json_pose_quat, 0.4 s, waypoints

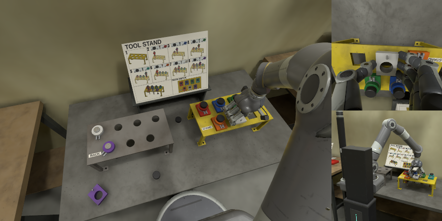R 503 -298 184, 2 -1 -100, 2 100 -1, 53, tips 0 -39 175, 30 37 178, 0 37 178, -30 37 178. Base. Camera 222 151 839, 52 -14 -84, -27 -96 0
{"arm": {"position": [0.503, -0.298, 0.184], "rotation": [0.013, 0.009, 1.000, -0.007], "gripper": 0.053, "thumb": [0.000, -0.039, 0.175], "index": [0.030, 0.037, 0.178], "middle": [0.000, 0.037, 0.178], "ring": [-0.030, 0.037, 0.178]}, "base": [0.000, 0.000, 0.000]}

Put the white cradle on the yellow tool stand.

{"arm": {"position": [0.501, -0.299, 0.179], "gripper": 0.038, "thumb": [0.000, -0.024, 0.172], "index": [0.030, 0.028, 0.176], "middle": [0.000, 0.029, 0.176], "ring": [-0.030, 0.028, 0.176]}}
